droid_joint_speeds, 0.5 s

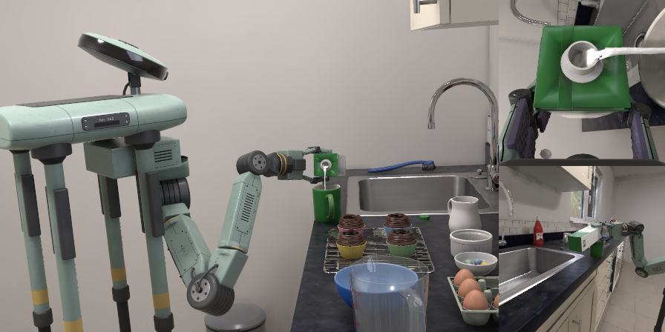R joints 106 52 -46 144 -114 69 -81, 609 -250 144, 98 -6 -16, -17 -13 -98, 66. Torso joints 583. Camera -572 -1568 485, 56 81 -18, 81 -58 -7

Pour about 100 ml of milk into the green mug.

[0.00, -0.02, 0.00, 0.01, -0.01, -0.01, 0.00, 0.53, 0.000]
